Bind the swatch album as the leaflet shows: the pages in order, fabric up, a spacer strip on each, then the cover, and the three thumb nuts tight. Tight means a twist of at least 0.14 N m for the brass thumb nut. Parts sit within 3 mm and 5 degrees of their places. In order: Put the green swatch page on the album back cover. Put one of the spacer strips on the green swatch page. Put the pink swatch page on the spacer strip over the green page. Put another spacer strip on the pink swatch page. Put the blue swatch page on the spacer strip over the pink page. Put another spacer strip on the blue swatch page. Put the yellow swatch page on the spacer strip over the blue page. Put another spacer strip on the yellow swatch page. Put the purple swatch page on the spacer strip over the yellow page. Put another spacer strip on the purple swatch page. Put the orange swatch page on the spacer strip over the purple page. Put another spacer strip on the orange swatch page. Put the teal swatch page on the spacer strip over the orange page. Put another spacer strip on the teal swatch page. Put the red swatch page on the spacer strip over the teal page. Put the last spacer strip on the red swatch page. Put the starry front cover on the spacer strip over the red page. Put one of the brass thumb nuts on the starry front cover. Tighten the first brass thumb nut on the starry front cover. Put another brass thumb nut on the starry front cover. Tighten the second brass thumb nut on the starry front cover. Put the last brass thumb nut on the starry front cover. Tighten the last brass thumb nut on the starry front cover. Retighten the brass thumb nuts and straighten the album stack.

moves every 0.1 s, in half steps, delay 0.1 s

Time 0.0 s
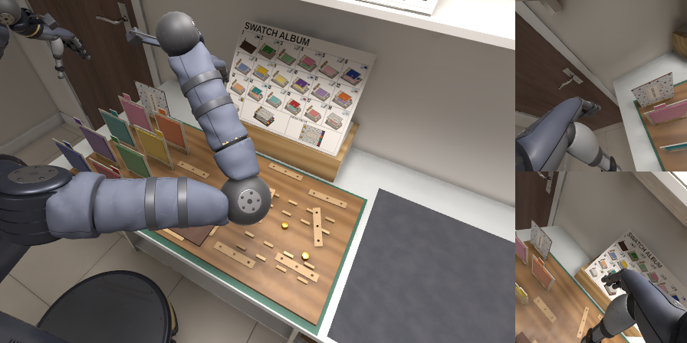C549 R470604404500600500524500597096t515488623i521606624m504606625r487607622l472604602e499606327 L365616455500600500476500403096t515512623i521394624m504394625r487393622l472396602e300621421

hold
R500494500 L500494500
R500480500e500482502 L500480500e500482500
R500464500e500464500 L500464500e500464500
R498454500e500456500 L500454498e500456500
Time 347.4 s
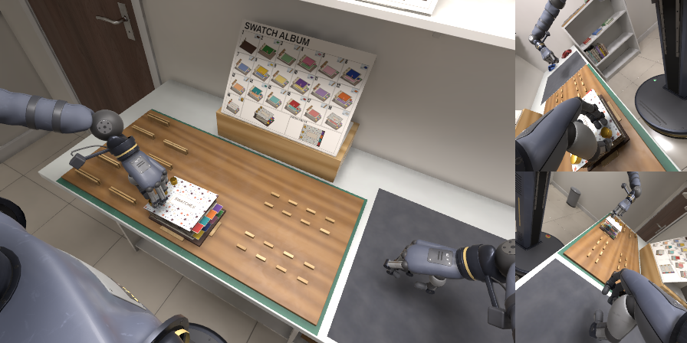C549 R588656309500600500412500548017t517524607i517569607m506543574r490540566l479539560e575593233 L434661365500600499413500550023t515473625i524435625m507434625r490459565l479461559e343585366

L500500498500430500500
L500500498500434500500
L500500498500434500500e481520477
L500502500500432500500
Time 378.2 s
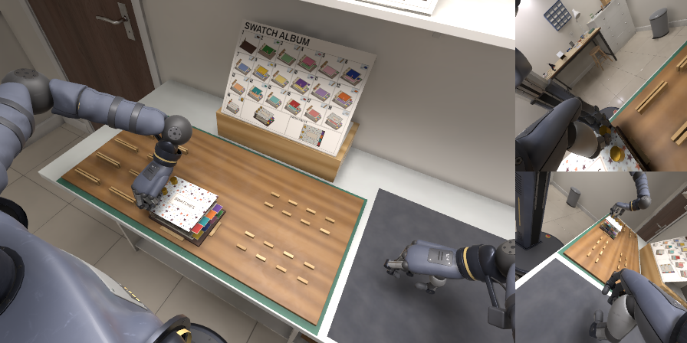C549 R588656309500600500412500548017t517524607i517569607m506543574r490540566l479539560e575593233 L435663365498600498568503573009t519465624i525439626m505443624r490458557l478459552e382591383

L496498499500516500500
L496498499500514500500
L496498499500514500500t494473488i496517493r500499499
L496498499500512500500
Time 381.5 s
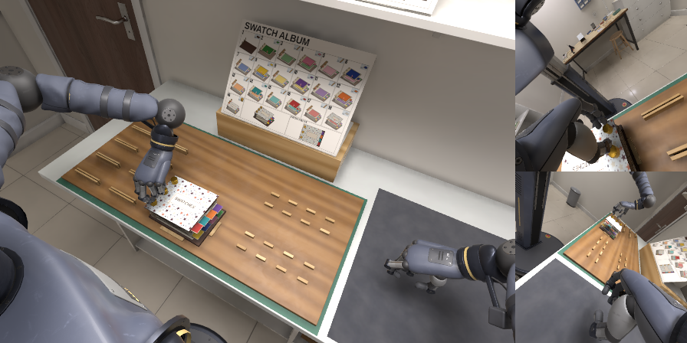C549 R588656309500600500412500548017t517524607i517569607m506543574r490540566l479539560e575593233 L436658369498600497535504593026t515474624i524433625m506433626r490460566l479461560e375589382

L507500511500464498500
L507500511500464498500
L507500511500464500500
L507500511500464500500
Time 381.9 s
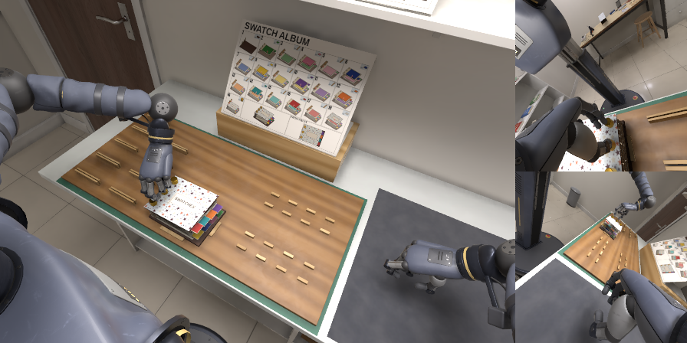C549 R588656309500600500412500548017t517524607i517569607m506543574r490540566l479539560e575593233 L437658371499600497512503599026t515474624i524432625m506433626r490460566l479461560e372590381

L507502511500464500500
L507502511500464500500
L507502511500468500500
L505506507500476498500e488494496
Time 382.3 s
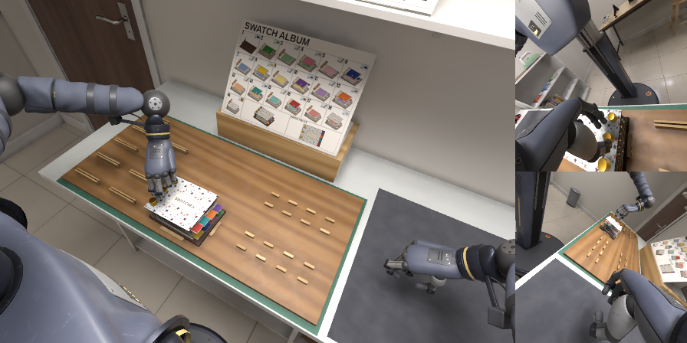C549 R588656309500600500412500548017t517524607i517569607m506543574r490540566l479539560e575593233 L439658374500600497485503599026t515474624i524432625m506433626r490460566l479461560e367591379

L503514504500484498500
L502518502
L500518500
L500514500
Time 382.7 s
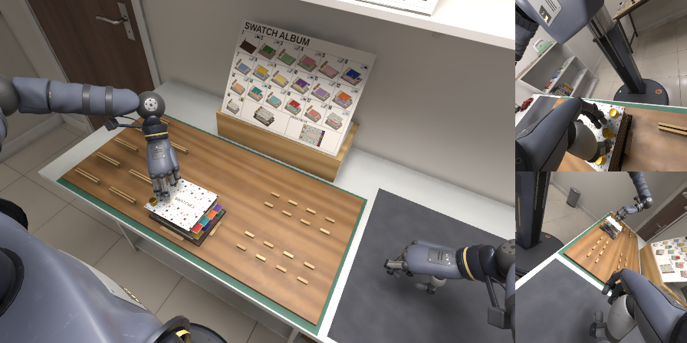C549 R588656309500600500412500548017t517524607i517569607m506543574r490540566l479539560e575593233 L440661375501600497472504596026t515474624i524432625m506433626r490460566l479461560e365591379

L500508500
hold
hold
L498502500t500495500i500503500m500505499
L498504500i500504500m500506499
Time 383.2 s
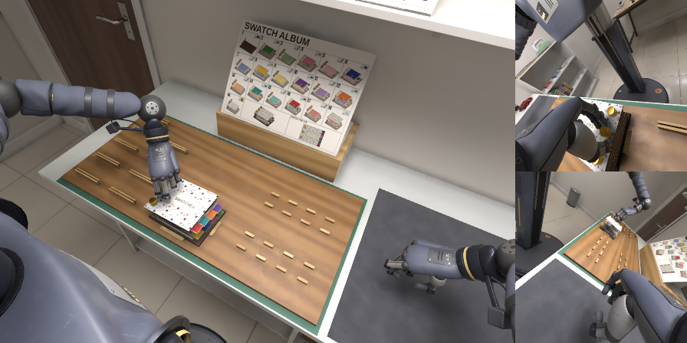C549 R588656309500600500412500548017t517524607i517569607m506543574r490540566l479539560e575593233 L440663375501600497472504596026t515474624i524432625m506433626r490460566l479461560e366592379

Lt500495500m500506500
L500500500502502500500t500495500i500504500m500505500
L500500498500518500500i500504500m500505500
L500500498500536500500t500495500m500506500
